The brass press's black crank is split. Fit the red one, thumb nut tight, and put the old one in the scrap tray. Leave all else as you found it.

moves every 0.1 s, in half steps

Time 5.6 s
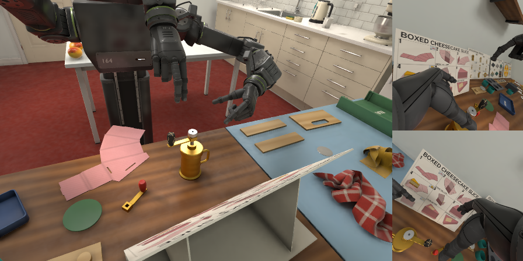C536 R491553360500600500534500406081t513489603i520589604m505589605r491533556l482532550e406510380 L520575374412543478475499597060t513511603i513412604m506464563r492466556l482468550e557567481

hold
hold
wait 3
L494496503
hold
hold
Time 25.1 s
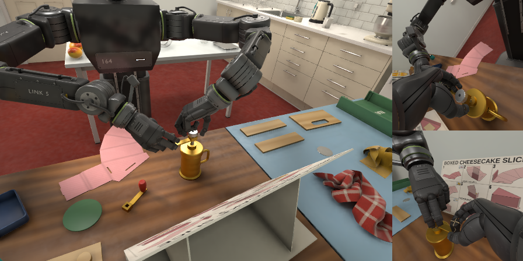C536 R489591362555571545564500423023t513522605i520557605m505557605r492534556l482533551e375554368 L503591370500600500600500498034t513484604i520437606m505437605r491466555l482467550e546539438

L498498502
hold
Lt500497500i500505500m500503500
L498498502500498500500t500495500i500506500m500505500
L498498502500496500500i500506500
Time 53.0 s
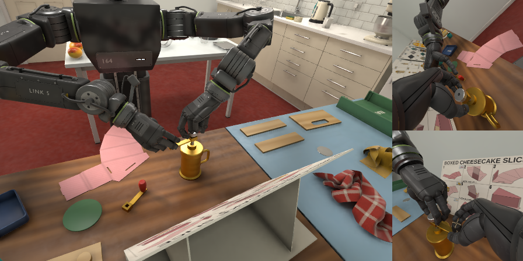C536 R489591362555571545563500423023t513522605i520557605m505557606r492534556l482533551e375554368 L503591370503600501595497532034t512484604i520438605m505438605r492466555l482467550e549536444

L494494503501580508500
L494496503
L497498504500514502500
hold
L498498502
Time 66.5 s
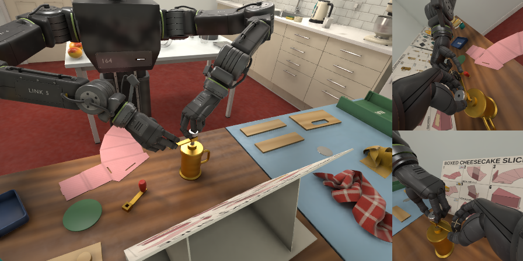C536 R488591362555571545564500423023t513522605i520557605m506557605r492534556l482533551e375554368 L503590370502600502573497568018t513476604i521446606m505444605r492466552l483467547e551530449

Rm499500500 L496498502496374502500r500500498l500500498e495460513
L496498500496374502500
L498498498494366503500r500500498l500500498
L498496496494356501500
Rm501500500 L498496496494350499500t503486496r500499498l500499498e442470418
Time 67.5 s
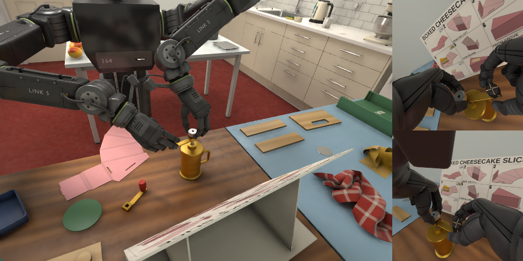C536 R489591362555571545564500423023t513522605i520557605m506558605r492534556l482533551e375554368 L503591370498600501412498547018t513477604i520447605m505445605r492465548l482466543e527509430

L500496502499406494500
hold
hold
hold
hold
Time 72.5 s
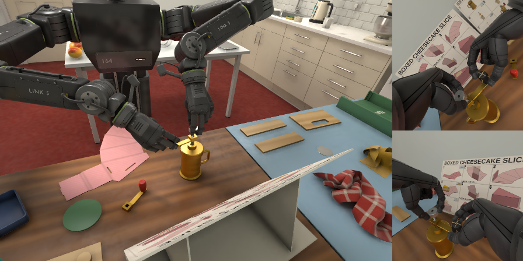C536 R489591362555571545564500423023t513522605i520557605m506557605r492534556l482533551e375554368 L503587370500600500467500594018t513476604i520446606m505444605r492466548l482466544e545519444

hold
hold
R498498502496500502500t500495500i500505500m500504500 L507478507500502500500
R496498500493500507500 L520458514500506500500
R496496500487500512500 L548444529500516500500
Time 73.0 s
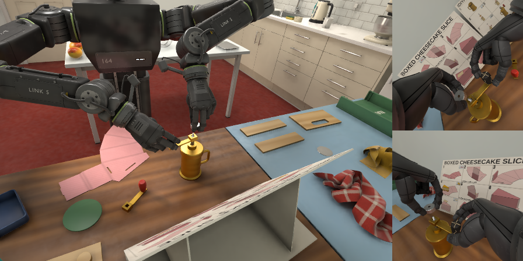C536 R488591362553573543564500423031t512518605i520561605m506561605r492534556l482533551e375553368 L504584371500600500468500595018t513476604i520446606m505444605r491466548l482466543e546518446

R494496499486500516500 L573446542500524500500
R496496500486500516500 L582454547500526500500e547516605
R496496498488500514500 L573466542500524500500e537518590
R496496498491500509500 L548478529500516500500
hold
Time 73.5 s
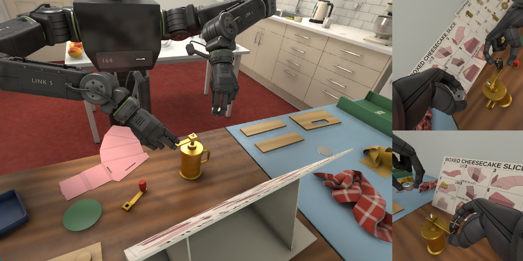C536 R488591361546581537564499423032t512517605i520562605m506561605r492534556l482533551e377550368 L518576378500600500483500599018t513476604i520446606m505444605r491466548l482466543e553520464

hold
hold
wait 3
L498498502
R500500502498498498500
R502502502495496495500
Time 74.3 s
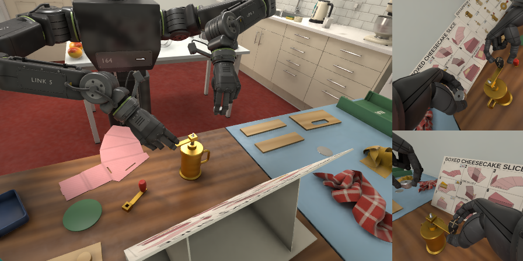C536 R487591361546581536564498423032t512517605i520562605m506561605r492534556l482533551e377549368 L518576378500600500484500599018t513476604i520446606m505444605r491466548l482466543e554521466

R502504502495496495500
hold
R500502502
hold
hold
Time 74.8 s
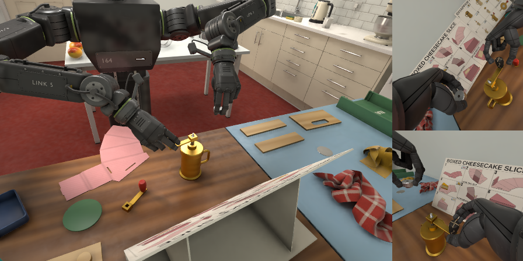C536 R488592361547581536565495424032t512517605i520562605m506561605r492534556l482533551e377551368 L518576378500600500484500599018t513476604i520446606m505444605r491466548l482466543e554521466

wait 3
Rt500507500i500496500m500495500
hold
Ri500496500m500495500
Rt500505500i500496500m500495500
Rt500504500i500496500m500495500
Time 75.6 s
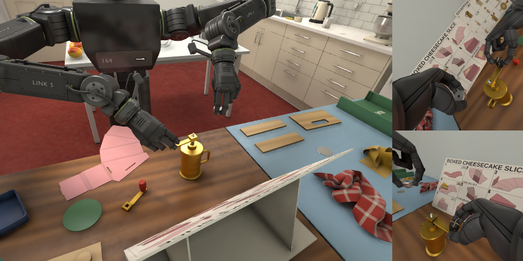C536 R488592361547581536565495424020t513524605i520557605m506555605r492534556l482533551e377551368 L518576378500600500484500599018t513476604i520446606m505444605r491466548l482466543e554521466

Rt500505500i500496500m500495500
Rt500500499i500496500m500499500
Rt500504499i500499500m499498499r500500499
Rt501511497i499497499m499495498r500500498l500500498
Rt502517495i499495498m499493497r500500497l501500498
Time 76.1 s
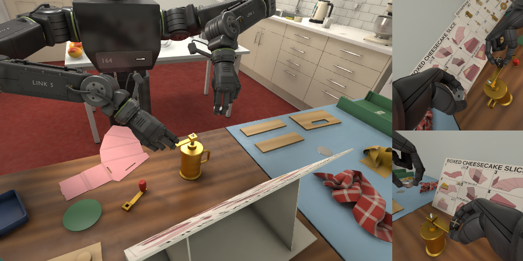C536 R488592361547581536565495424015t513526605i520555605m505553605r492534555l482533550e377551368 L518576378500600500484500599018t513476604i520446606m505444605r491466548l482466543e554521466

Rt502518494i499493498m500492497
Ri499492497r500500498l501500498
Rt501516495m500491497r500500498
Rr500500498l500500498
Rr500500498l500500498
hold
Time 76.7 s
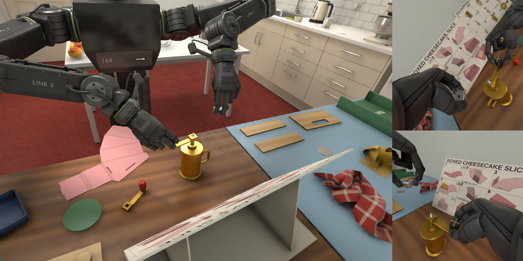C536 R488592361547581536565495424014t513527605i520554605m505552605r492533551l482533546e377551368 L518576378500600500484500599018t513476604i520446606m505444605r491466548l482466543e554521466

Rm500492496r500500498l500501498
R498492502497500504500
R500484504494500515500e522466495
R502470504494500521500r500501498l500501498
R502458504494500519500
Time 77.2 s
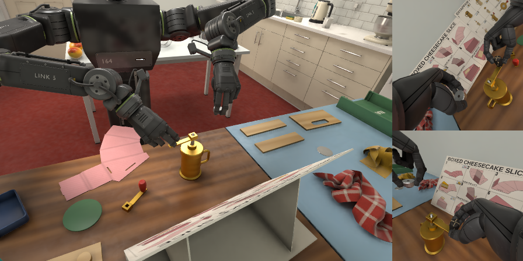C536 R488590361541585534565498424014t513527605i520554605m506552605r492534548l482534544e379547367 L518576378500600500484500599018t513476604i520446606m505444605r491466548l482466543e554521466

R502450502
R500444502
R498452502i499493498r500501499
R496468502500500502500
hold
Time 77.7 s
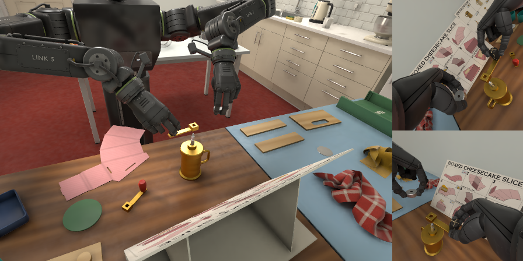C536 R489581361538587533565500424014t513527605i520554605m506552605r492535547l482535543e381541368 L518576378500600500484500599018t513476604i520446606m505444605r491466548l482466543e554521466

hold
hold
hold
R473496491
R447496480
R413498466e419500510
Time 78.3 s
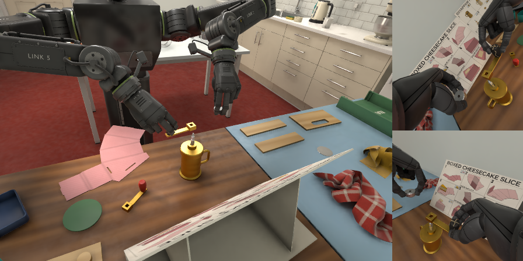C536 R486581360538587533565500424014t513527605i520554605m506552605r492535547l482535543e378540368 L518576378500600500484500599018t513476604i520446606m505444605r491466548l482466543e554521466

R388502455500502500500
R373508449500506500500
R365514448500508500500
R365518446500508500500
R365518446500508500500e396516543
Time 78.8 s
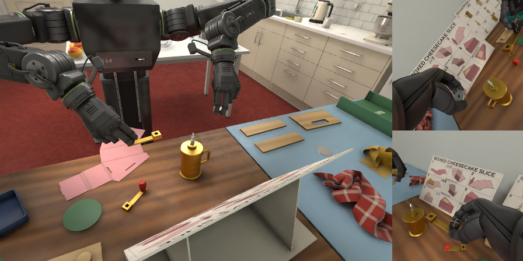C536 R463582350539587531562500422014t513527605i520554605m506552605r492535547l482535543e357542372 L518576378500600500484500599018t513476604i520446606m505444605r491466548l482466543e554521466

R365520446500510502500e405514546
R365520448500510502500e413508549
R365520448500510502500
R365520446500510502500
R365520446500510500500
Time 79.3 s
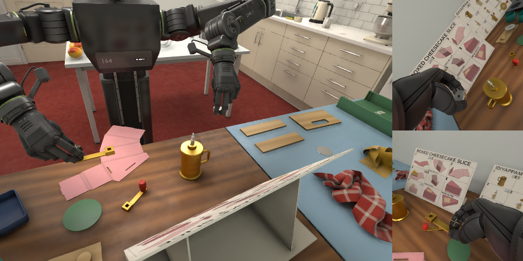C536 R436586338541587528557500418013t513527605i520554605m506552605r492535547l482535543e339545382 L518576378500600500484500599018t513476604i520446606m505444605r491466548l482466543e554521466

R367520446498510500500
R367520446498510500500
R367520448498510502500
R367520448500510502500
R367520448500510502500
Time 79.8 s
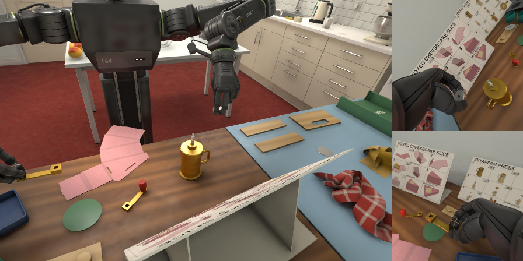C536 R410591327542587525552500414013t513527605i521554605m506552605r492535547l482535543e328548391 L518576378500600500484500599018t513476604i520446606m505444605r491466548l482466543e554521466

R365520446500510500500e479502523
R365520448500510500500
R367522448498510502500
R371530449498510502500
R390554455498508502500
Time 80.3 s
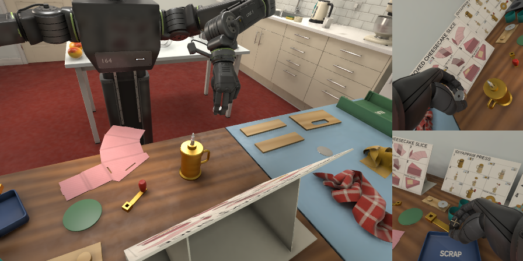C536 R384595315544587522546500411013t513527605i521554605m506552605r492535547l482535543e325549394 L518576378500600500484500599018t513476604i520446606m505444605r491466548l482466543e554521466

R413578466t501516494i498492498m499493497r499501500
R445590480500504502500
R473586491
R490560499
R498532502498502500500
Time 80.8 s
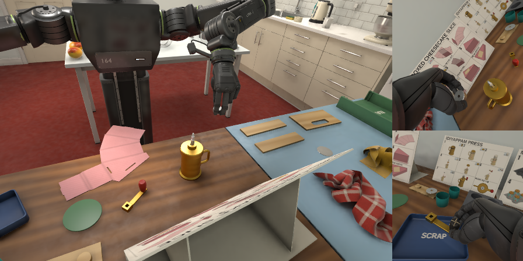C536 R372611311544587522544500410013t513527604i520554605m505552605r491536547l482535543e328555392 L518576378500600500484500599018t513476604i520446606m505444605r491466548l482466543e554521466

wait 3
Lt502485496i498511497m500507498r500499499l500499499
hold
hold
R502496502
R504496502
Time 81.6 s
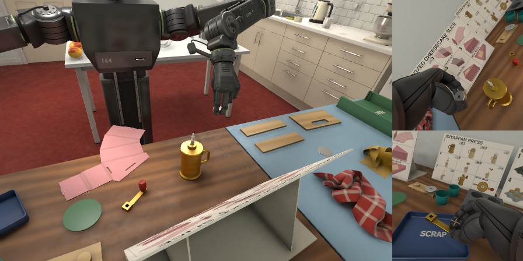C536 R372613311544587521543500410013t513527604i520554605m505552605r491536547l482535543e328555392 L518576378500600500484500599018t513477605i520447606m505445605r492465547l482465543e554521466

hold
hold
hold
R499520508498502500500
R497542510496504500500
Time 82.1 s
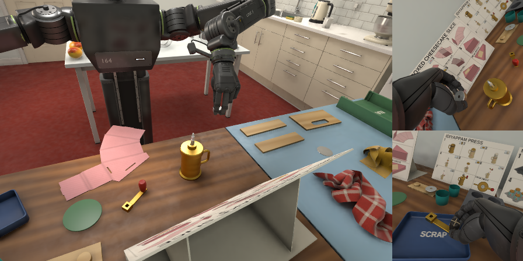C536 R373614311544587520543499409013t513527604i520554605m505552605r491536547l482535543e328556392 L518576378500600500484500599018t513477605i520447606m505445605r492465547l482465543e554521466

R495556511
R497552506
R498534504t500515495m500493498
R500518504
hold
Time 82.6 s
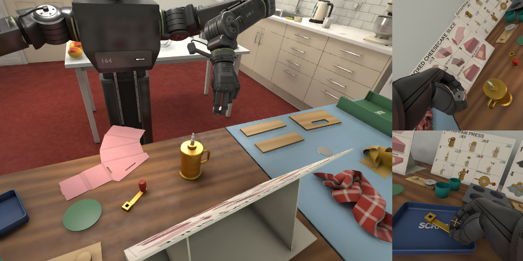C536 R372622311544588518541498409013t512527604i520554605m505552606r491536547l482535543e328559392 L518576378500600500484500599018t513477605i520447606m505445605r492465547l482465543e554521466

hold
hold
Rt501511497i499493498m500494498
Rt500504499i500498499m500498499
Rt500499500i500501500m500501500
Rt500499500i500502500m500502500
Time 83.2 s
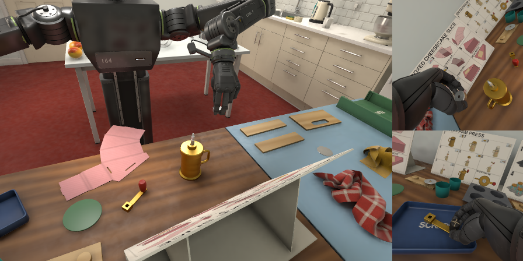C536 R372622312544588518541498409015t511526604i520555605m505553606r491536547l482535543e328559392 L518576378500600500484500599018t513477605i520447606m505445605r492465547l482465543e554521466

Rt500499500i500502500m500502500
Rt500498500i500502500m500502500
Rt500494500i500505500m500506500r500499501l500500501
Rt501489500i500511500m500511500r500498503l501498502
Rt501489500m500510500r500499505l500499504
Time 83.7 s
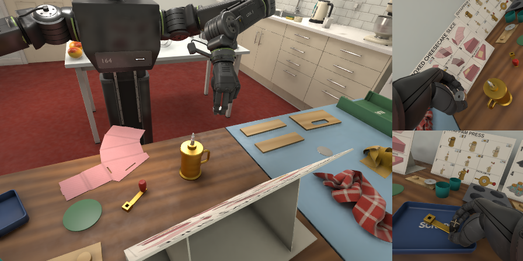C536 R372622312544588518541498409028t511520605i520562605m505560606r491535548l482534544e328559392 L518576378500600500484500599018t513477605i520447606m505445605r492465547l482465543e554521466

Ri500505500l500499503
Rr500500503
Rl500500501
Rr500500502l501500501
Rl501500501
R500494502r500500502l501500501 L503498506
R494482499l500500501e500488500 L507494523500506500500
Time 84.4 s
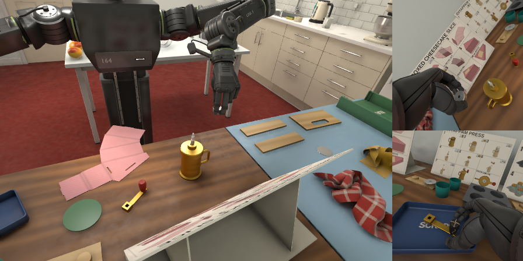C536 R372622312544588518541498409042t512512605i520567605m505566606r491534554l482533548e328559392 L518576378500600500484500599018t513477605i520447606m505445605r492465547l482465543e554521466

R485462496l500500501e498482496 L512486547500514500500
R481432494r500500501l500500501 L519478576500522500500
R483406496l500500501 L524472598500528500500
R501390508498504500500 L522472600500530500500
R527388521498510500500 L518476586500526500500
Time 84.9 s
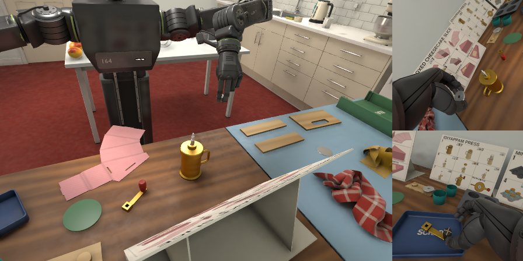C536 R370609310544588518541498409042t512512605i520567605m505566606r491534555l482533549e326554394 L521572392501600499497501600018t513477605i520447606m505445605r492465547l482465543e557528482

R561410539500518500500l501500501 L511484557502518500500
R589436552500524500500
R608460562500528498500
R617472569500530498500
R621476572500530496500
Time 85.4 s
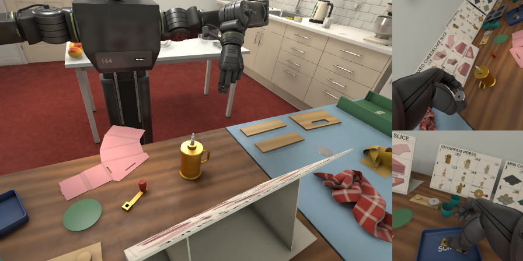C536 R386597320546588511526498403042t512512605i520567605m505566606r491534556l482533550e320549401 L523570398501600500505500600018t513477605i520447606m505445605r492465547l482465543e558533489

R624476574500530498500
R623478572500530498500e515494476
R621478570498532498500e528496462
R621478568498532496500e540500449
R621478570498532496500e555500435 L500500502
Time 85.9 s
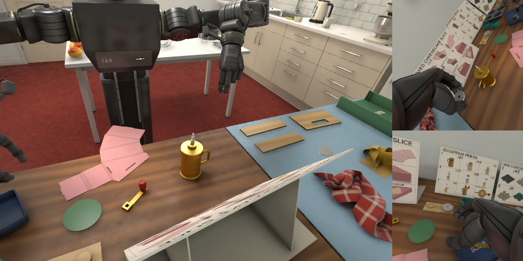C536 R410593334547588501506498400042t512512605i520567605m505566606r491534556l482533550e323548397 L523570399501600500505500600018t513477605i520447606m505445605r492465547l482465543e558533489

R621478570498532496500
R617478569498532498500
R604482560500528498500
R585484550500522498500
R554490534500514498500
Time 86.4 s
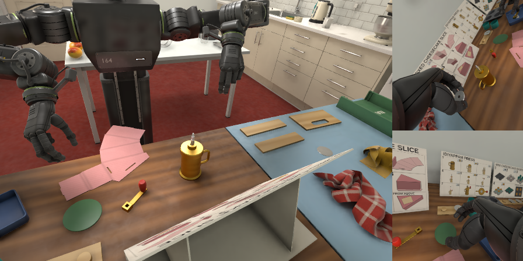C536 R432590346547588491485497401042t512512605i520567605m505566606r491534556l482533550e339549382 L523570399501600500505500600018t513477605i520447606m505445605r492465547l482465543e558533489

hold
hold
hold
hold
hold
hold
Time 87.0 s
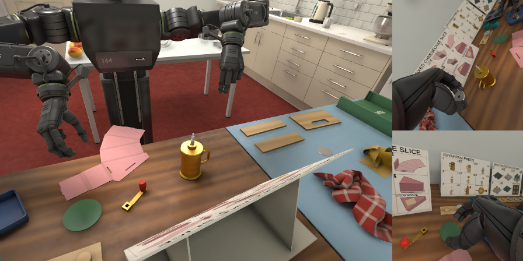C536 R435589348547587489482497402042t512512605i520567605m505566606r491534556l482533550e343549379 L523570399500600500505500600018t513477605i520447606m505445605r492465547l482465543e558533489

hold
hold
R496500500
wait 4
B499502500
B497508500
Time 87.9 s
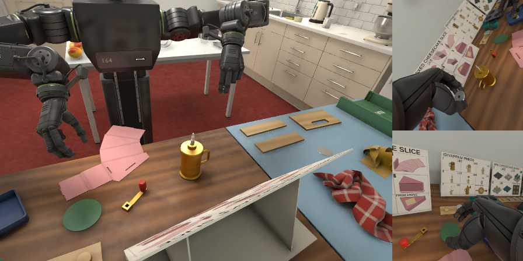C536 R435589348547587489482498402042t512512605i520567605m505566606r491534556l482533550e342549380 L523570399501600500505500600018t513477605i520447606m505445605r492465547l482465543e558533489

B495516499
B492525499
B489534499
R505498505500500502500 B487542498
B485549498
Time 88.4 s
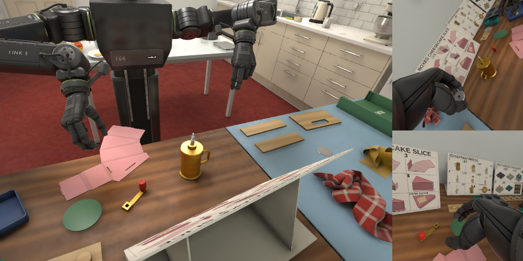C536 R446589357547587489482498402042t512512605i520567605m505566606r491534556l482533550e354549389 L534570408501600500505500600018t513477605i520447606m505445605r492465547l482465543e570533498

B482554498
R502498502 B480559498
B480563498
B479566497
B479567497
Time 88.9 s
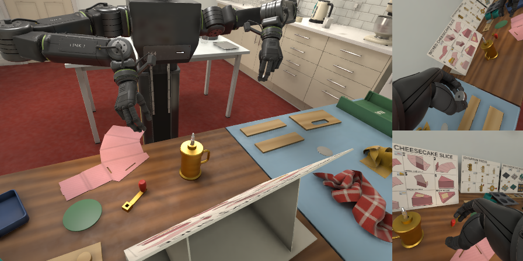C536 R472589378547588489481498402042t512512605i520567605m505566606r491534556l482533550e380549411 L561570428501600500506500600018t513477605i520447606m505445605r492465547l482465543e597533517

B478567497
B479566498
B479564498
B480561498
B482556498
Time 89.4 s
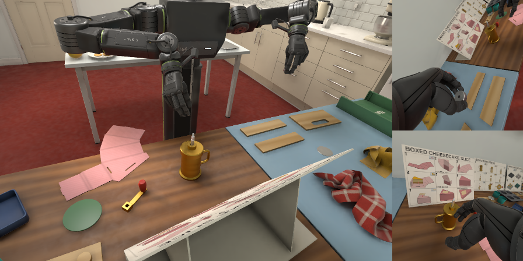C536 R500589400546588488480498402042t512512605i520567605m505566606r491534556l482533550e408549433 L589570449500600500507500600018t513477605i520447606m505445605r492465547l482465543e626533538

B484551498
B486544498
B488537498
B491528499
B494520499
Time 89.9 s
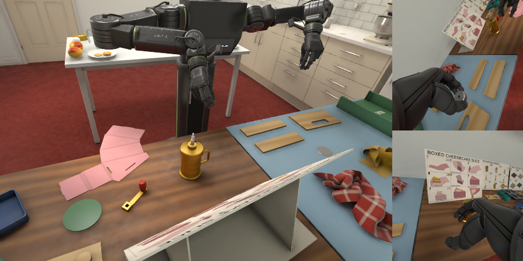C536 R518589414546588488480498402042t512512605i520567605m505566606r491534556l482533550e426549448 L608570462500600500508500600018t513477605i520447606m505445605r492465547l482465543e645533551

B496511500
hold
hold
hold
hold
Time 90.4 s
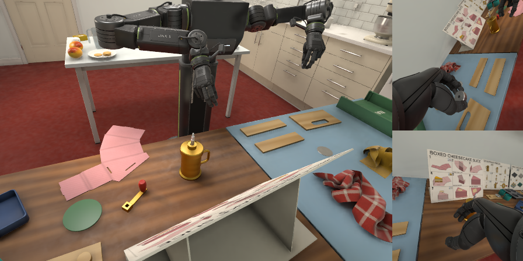C536 R520589415546588488479498402042t512512605i520567605m505566606r491534556l482533550e429549450 L609570464501600500508500600018t513477605i520447606m505445605r492465547l482465543e647533553

hold
R500498504
hold
hold
R482492484500510500500
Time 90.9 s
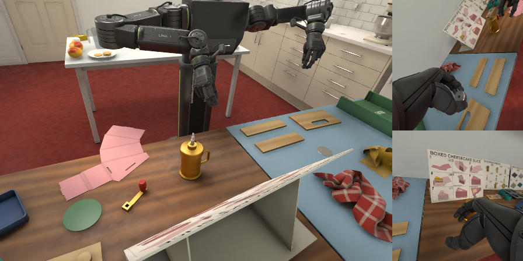C536 R520589416546588488480498402042t512512605i520567605m505566606r491534556l482533550e429549450 L609570464501600500508500600018t513477605i520447606m505445605r492465547l482465543e647533553

R464484466500520500500e491476505
R443474446500534498500e487454510 Le500498498
R429468432500542498500e485438512
R422464423500548498500e489430511
R420462419500550498500e499432508
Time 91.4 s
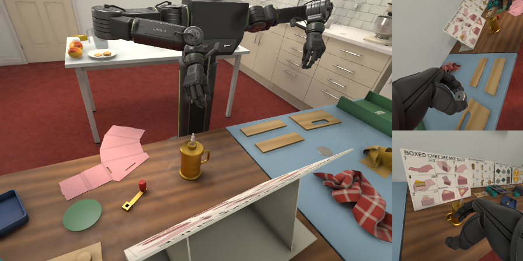C536 R510585405544587479460498408042t512512605i520567605m505566606r491534556l482533550e426541451 L609570464501600500508500600018t513477605i520447606m505445605r492465547l482465543e647533553

R418460417500550500500e503430508
R418462419500550500500e509434505
R418470419498550500500e514450500
R418480419498550500500e522458495
R418502417498552500500e525474489
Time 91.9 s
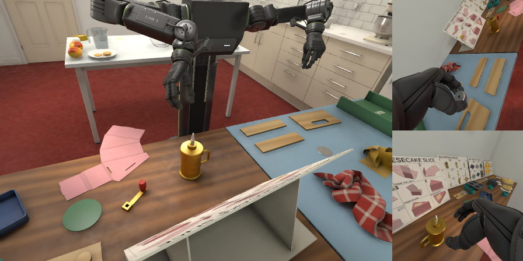C536 R494579388535587466432499427042t512512605i520567605m505566606r491534556l482533550e427530453 L609570464501600500508500600018t513477605i520447606m505445605r492465547l482465543e647533553

R418522417500552500500e528492483
R420546417500550498500e533512474
R420564419500550498500e537528469
R422578421498548500500e542534467
R424588422498548500500e554540461
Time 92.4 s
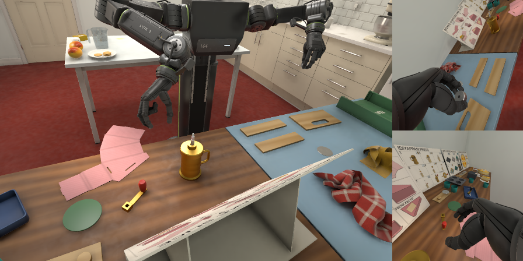C536 R478587370523587456411501454042t512512605i520567605m505566606r491534556l482533550e433531448 L609570464501600500508500600018t513477605i520447606m505445605r492465547l482465543e647533553

R433598427498542500500e558558459
R446604434498536500500
R466602452498524500500
R482590468
R494562485
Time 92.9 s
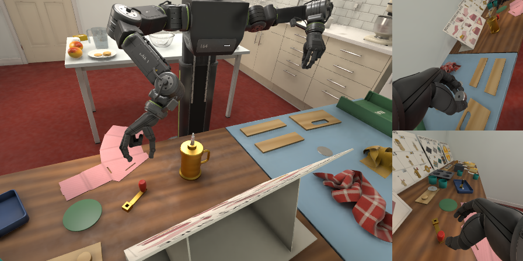C536 R468604358513587452403501474042t512512605i520567605m505566606r491534556l482533550e443542442 L609570464501600500508500600018t513477605i520447606m505445605r492465547l482465543e647533553

R500536496
hold
hold
hold
hold
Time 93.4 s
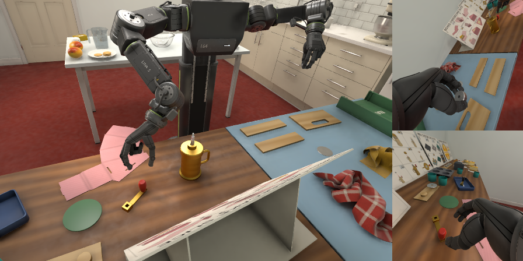C536 R468611357512586451403500476042t512512605i520567605m505566606r491534556l482533550e445545441 L609570464501600500508500600018t513477605i520447606m505445605r492465547l482465543e647533553

R503514494500502500500
R504530485500504500500
R507546477
R507552473500504500500
R507550475
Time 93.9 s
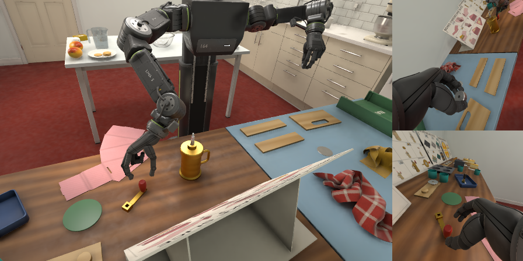C536 R469618353511587451403500478042t512512605i520567605m505566606r491534556l482533550e451549439 L609570464501600500508500600018t513477605i520447606m505445605r492465547l482465543e647533553

R506542479
R503528488
R501514494500500500500
hold
hold
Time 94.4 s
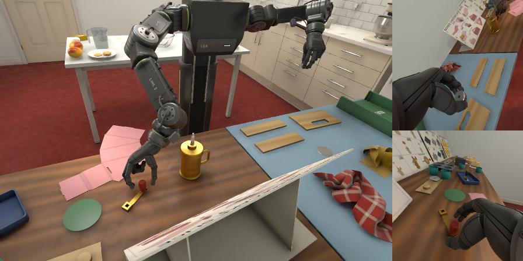C536 R470623350511587452402500478042t512512605i520567605m505566606r491534556l482533550e456554438 L609570464501600500508500600018t513477605i520447606m505445605r492465547l482465543e647533553

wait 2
Rt500505500i500495500m500494499
hold
Rt500505500i500495500m500494500
Rt500504500i500495500m500495500
Rt500504500i500495500m500495500
